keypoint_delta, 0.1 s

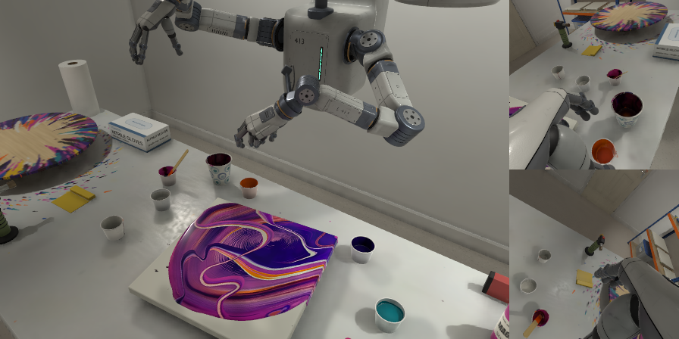R -263 277 988, 0 100 0, -79 0 -61, 96, tips 15 -12 123, 21 106 124, 4 106 125, -13 107 122, -28 104 102. L -5 493 899, -10 91 41, 97 0 24, 72, tips 15 -3 124, 24 -90 126, 6 -90 125, -10 -40 66, -21 -39 60. Camera 683, -1 55 83, 100 2 0

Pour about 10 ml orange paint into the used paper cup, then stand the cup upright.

done
